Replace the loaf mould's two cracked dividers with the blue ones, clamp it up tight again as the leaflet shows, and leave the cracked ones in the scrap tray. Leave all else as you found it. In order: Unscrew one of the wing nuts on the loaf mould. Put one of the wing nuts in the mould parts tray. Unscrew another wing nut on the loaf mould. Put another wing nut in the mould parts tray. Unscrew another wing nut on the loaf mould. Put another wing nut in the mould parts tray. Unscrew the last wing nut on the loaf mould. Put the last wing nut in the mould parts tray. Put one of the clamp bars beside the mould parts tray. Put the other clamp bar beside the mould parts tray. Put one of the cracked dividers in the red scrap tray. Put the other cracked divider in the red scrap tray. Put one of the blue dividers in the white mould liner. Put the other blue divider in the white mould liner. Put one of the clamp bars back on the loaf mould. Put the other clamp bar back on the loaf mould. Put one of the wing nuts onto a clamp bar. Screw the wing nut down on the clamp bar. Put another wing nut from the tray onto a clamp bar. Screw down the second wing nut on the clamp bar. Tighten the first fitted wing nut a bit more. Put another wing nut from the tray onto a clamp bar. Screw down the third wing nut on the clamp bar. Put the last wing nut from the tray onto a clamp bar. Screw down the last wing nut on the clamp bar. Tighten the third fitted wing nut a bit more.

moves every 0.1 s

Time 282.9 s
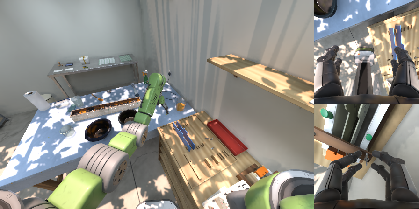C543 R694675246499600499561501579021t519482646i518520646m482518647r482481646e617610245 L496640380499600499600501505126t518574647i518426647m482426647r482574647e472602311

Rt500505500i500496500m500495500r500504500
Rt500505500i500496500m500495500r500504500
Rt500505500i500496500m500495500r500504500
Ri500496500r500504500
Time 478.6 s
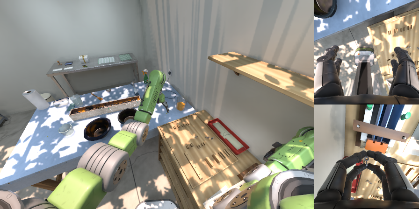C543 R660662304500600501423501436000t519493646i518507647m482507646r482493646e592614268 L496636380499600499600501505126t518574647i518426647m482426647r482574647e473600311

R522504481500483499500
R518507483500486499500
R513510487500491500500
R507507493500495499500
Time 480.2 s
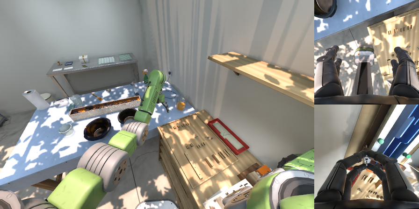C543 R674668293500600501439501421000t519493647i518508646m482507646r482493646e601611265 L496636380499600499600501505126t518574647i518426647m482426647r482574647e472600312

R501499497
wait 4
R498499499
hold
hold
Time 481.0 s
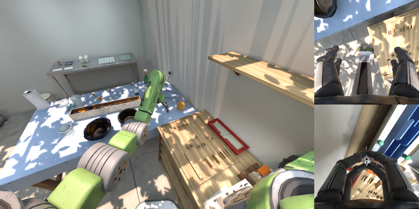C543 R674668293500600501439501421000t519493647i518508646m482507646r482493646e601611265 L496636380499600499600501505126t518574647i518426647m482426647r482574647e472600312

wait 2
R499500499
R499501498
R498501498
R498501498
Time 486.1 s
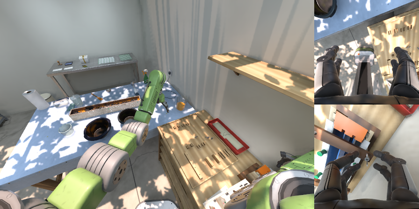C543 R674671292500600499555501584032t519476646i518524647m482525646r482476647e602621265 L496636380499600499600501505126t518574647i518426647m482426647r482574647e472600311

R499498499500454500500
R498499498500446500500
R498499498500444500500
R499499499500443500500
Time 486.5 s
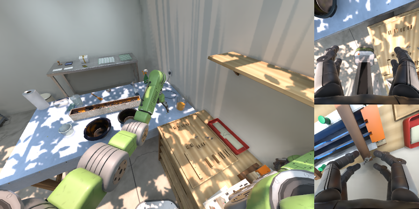C543 R674671292501600499485501599033t519476646i518524647m482525646r482476647e602620265 L496636380499600499600501505126t518574647i518426647m482426647r482574647e472600312

R499498499500442500500
R498499499500442500500
R498499499500443500500
R499499499500443500500
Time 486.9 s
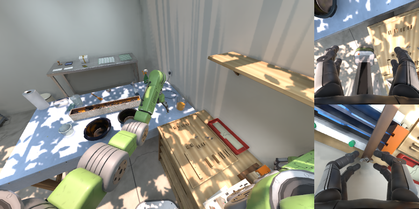C543 R674671292501600500417501556033t519476646i518524647m482525646r482476647e602618265 L496636380499600499600501505126t518574647i518426647m482426647r482574647e472600312

R499498499500443500500
R499499499500442500500
R498499499500442500500e500490500
R498499499500443500500
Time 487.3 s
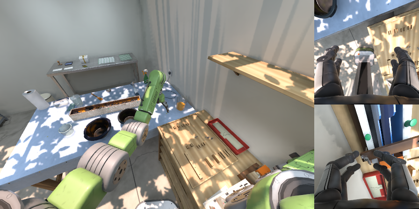C543 R674671292500600500403500475033t519476646i518524647m482525646r482476647e602615265 L496636380499600499600501506126t518574647i518426647m482426647r482574647e472600311

R499498499501447500500
R499499498501453500500
R499498498500470499500
R499499498500488499500
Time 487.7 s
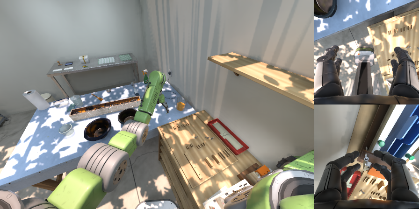C543 R674672293500600501437501422033t519476646i518524647m482525646r482476647e601614265 L496637380499600499600501505126t518574647i518426647m482426647r482574647e472601311

hold
R499498499500500500500
hold
Rt500501500i500498500m500499500r500502500
Rt500504500i500495500m500496500r500505500
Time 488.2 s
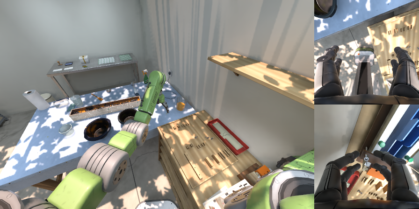C543 R674672293500600501439501421032t519476646i518524647m482524646r482476647e601614265 L496637380499600499600501505126t518574647i518426647m482426647r482574647e472601311

Ri500495500r500505500
Rt500504500i500495500m500496500r500505500
Rt500504500i500495500m500496500r500505500
Rt500504500i500495500m500496500r500505500
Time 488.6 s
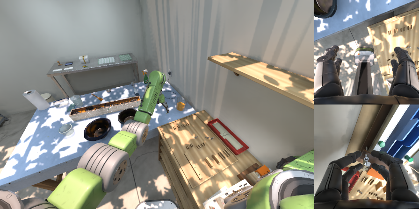C543 R674672293500600501439501421020t519482646i518518647m482520646r482482647e601614265 L496637380499600499600501505126t518574647i518426647m482426647r482574647e472601311

Rt500504500i500495500m500496500r500505500
Rt500504501i500495500m500496501r500505500
Rt500504501i500495500m500496501r500505500
Rt500505500i500496500m500495500r500504500
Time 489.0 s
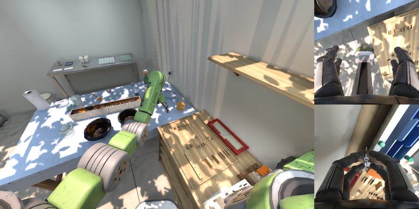C543 R674672293500600501439501421010t519486647i518512647m482515647r482488647e601614265 L496637380499600499600501505126t518574647i518426647m482426647r482574647e472601311

Rt500504500m500494500
Rt500504498i500495498m500494498r500505498
R498499499500501500500t500501500i500499500m500499500r500501500
R498499499500514500500m500499500
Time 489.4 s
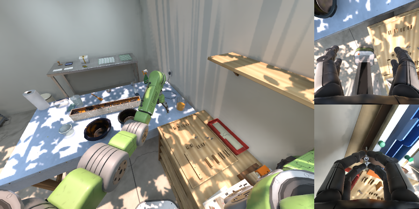C543 R674672293500600501437501422003t519490646i518509646m482510646r482491646e601614265 L496637380499600499600501505126t518574647i518426647m482426647r482574647e472601311

R499499499500531500500
R499499499500546500500t500501500
R498499498500554500500
R498500498500557500500
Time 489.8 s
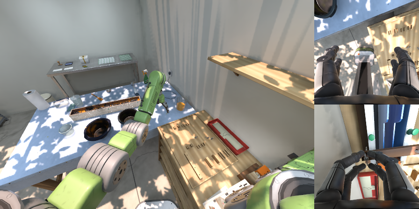C543 R674671292501600500402501479005t519488647i518510647m482511647r482490647e602616265 L496637380499600499600501505126t518574647i518426647m482426647r482574647e472601311

R499500498500558500500t499503499m500498499
R499499499500558500500
R499499499500557500500t500504499
R498499499500557500500m500497500
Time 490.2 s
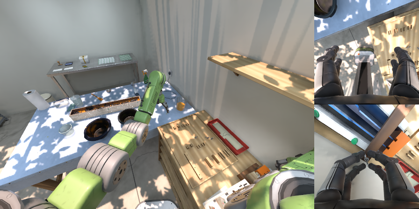C543 R674672292501600500419501558004t518490647i518510647m482511647r482490647e602618265 L496637380499600499600501505126t518574647i518426647m482426647r482574647e472601311

R499498499500558500500m500497500
R499499499500558500500t500503498m500497499
R499499499500558500500
R499499498500557499500m500497499
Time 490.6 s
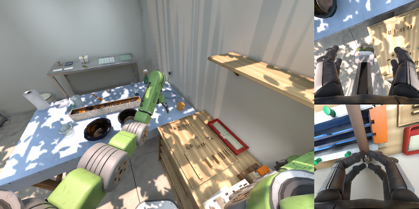C543 R674672292500600499489501599003t519491646i518510647m482510647r482490647e602620265 L496637380499600499600501505126t518574647i518426647m482426647r482574647e472601311

R499498498500557499500m500497499
R498498499500553500500
R499499499500547500500
R499499499500531500500t500501500
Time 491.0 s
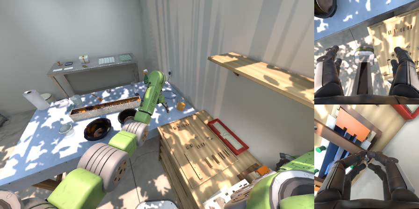C543 R674672292500600498557501582002t519491646i518510647m482510647r482490647e603622265 L496637380499600499600501505126t518574647i518426647m482426647r482574647e472601311

R499499498500513500500
hold
Rt499500500
Rt499499500i500502500m500499498r500498500
Rt500492501i500507500m500505499r500493500
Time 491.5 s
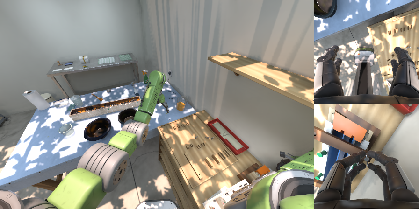C543 R674672292500600498561501579003t518491646i518510647m482510647r482490647e603622265 L496637380499600499600501505126t518574647i518426647m482426647r482574647e472601311

R498498499t500485500i500513500m500513499r500487500
R498498499t500486500i500513500m500516499r500487500
Rt500491500m500511501
hold
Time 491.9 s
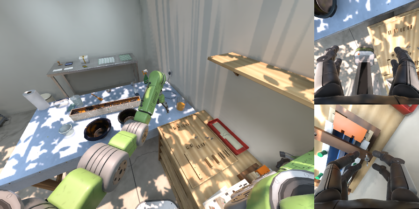C543 R674672292500600498561501579031t518476647i518523647m482523645r482477647e603622265 L496637380499600499600501505126t518574647i518426647m482426647r482574647e472601311

R499499499501499500500
R499499499501486500500
R499499498500469500500
R499498499500454500500
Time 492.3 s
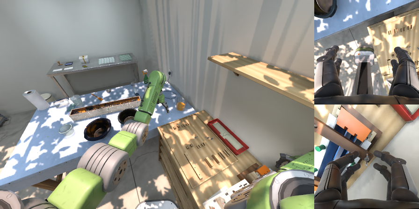C543 R674672292500600499543501590033t518475647i518524647m482525647r482476647e603621265 L496637380499600499600501505126t518574647i518426647m482426647r482574647e472601311

R498498499500447500500
R498498499500443500500
R498500499500442500500
R499499499500442500500
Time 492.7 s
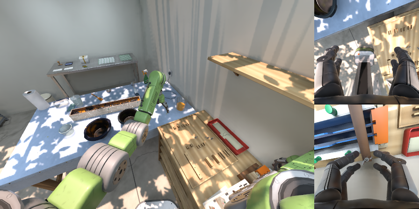C543 R674672292500600499465501594033t518475647i518524647m482525647r482476647e602620265 L496637380499600499600501505126t518574647i518426647m482426647r482574647e472601311

R499499499500443500500
R499499499500442500500
R498499499500442500500
R499498498501443500500
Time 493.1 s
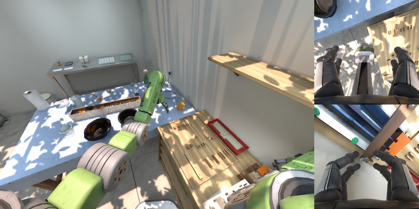C543 R674672292501600500407501537033t518475647i518524647m482525647r482476647e602618265 L496637380499600499600501505126t518574647i518426647m482426647r482574647e472601311

R499498498501443500500
R499499498500443500500
R498499499500442499500
R498499499500446499500
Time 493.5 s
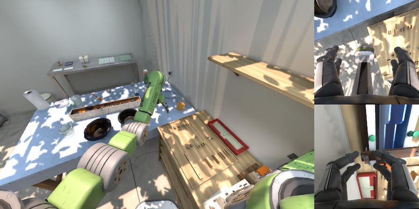C543 R674672292500600501410501456033t518475647i518524647m482525647r482476647e602616265 L496637380499600499600501505126t518574647i518426647m482426647r482574647e472601311

R499499499500453500500
R499498499500470500500
R499498499500487500500
hold
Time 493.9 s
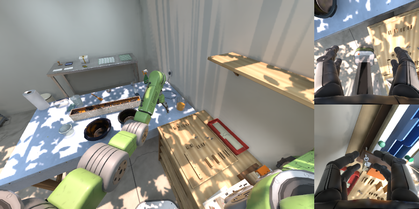C543 R674672293500600501439501421033t518475647i518524647m482525647r482476647e602615265 L496637380499600499600501505126t518574647i518426647m482426647r482574647e472601311

hold
Rt500502500i500498500m500498500r500502500
Rt500506500i500495500m500495500r500505500
Ri500495500r500505500
Rt500506500i500495500m500495500r500505500
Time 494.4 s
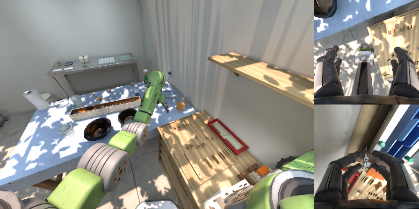C543 R674672293500600501439500421024t518480647i518520647m482521647r482480647e602615265 L496637380499600499600501505126t518574647i518426647m482426647r482574647e472601311

Rt500506500i500495500m500495500r500505500
Rt500505500i500495500m500495500r500505500
Rt500505500i500495500m500495500r500506500
Rt500505500i500495500m500495500r500506500
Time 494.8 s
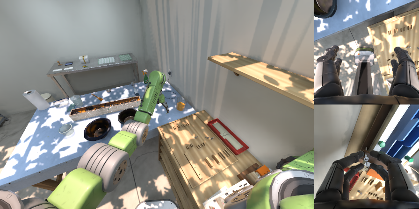C543 R674672293500600501439500421012t518487647i518515647m482515647r482486647e602615265 L496637380499600499600501505126t518574647i518426647m482426647r482574647e472601311

Ri500495500m500495500r500506500
Rt500501499i500498499m500499499r500502499
R499499499501501500500t500505498i500493497m500494497r500507497
R499499499501515500500t500508496i500489495m500489495r500511495
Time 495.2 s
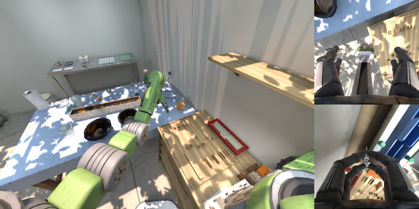C543 R674672293500600501437501422003t518490646i518509645m482510645r482492645e602615265 L496637380499600499600501505126t518574647i518426647m482426647r482574647e472601311

R499498498500532500500t500510496i500487495m500487495r500513495
R498498498500546500500r500509496
R498498498500553500500i500492497
R499498498500557500500
